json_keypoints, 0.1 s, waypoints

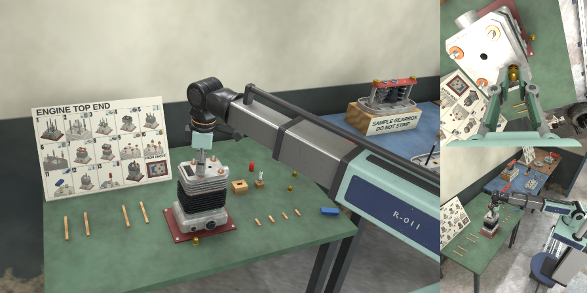R 688 299 231, 1 0 -100, -92 40 0, 14. Base. Camera -109 606 850, 77 -35 -54, -36 -93 8
{"arm": {"points": [687.5, 298.8, 351.1, 703.6, 292.1, 231.2, 672.5, 305.7, 231.0]}, "base": [0.0, 0.0, 0.000]}

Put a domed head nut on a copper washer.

{"arm": {"points": [686.8, 298.9, 350.3, 695.1, 287.7, 230.4, 679.6, 309.6, 230.3]}, "base": [0.0, -0.3, 0.000]}
